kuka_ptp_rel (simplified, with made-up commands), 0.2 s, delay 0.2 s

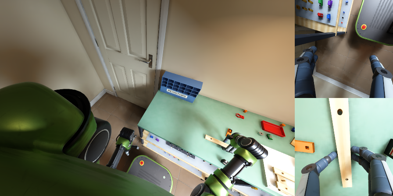R joints 25 2 110 16 -75 156, 501 -382 817, 0 0 -100, -100 -1 0, 36, tips 0 -27 145, 12 26 146, -12 26 147. L joints 9 -38 124 0 -111 0, 204 240 705, 26 4 -97, -95 -15 -26, 126, tips 0 75 145, 12 -74 147, -12 -74 147. Torso joints 579. Base. Camera 97 34 1577, 54 28 -79, 46 -89 0

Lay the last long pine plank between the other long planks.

R: GRIP(14.4)
R: SET_thumb({thumb_x 0.0, thumb_y 5.0, thumb_z -1.5})
R: SET_index({index_x 0.0, index_y -3.3, index_z -0.6})
R: SET_middle({middle_x 0.0, middle_y -4.1, middle_z -1.6})
